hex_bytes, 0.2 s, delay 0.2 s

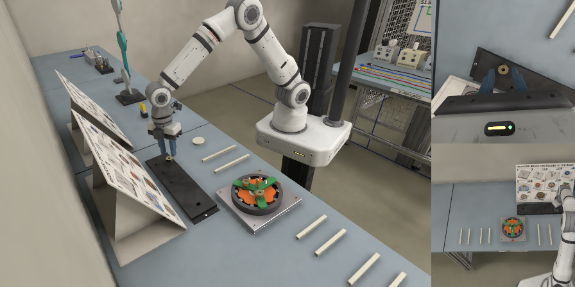R -197 559 777, 0 100 0, 91 0 -42, 34. Camera 619, -3 56 82, 100 4 0

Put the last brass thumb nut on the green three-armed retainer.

800800800800800800B0A
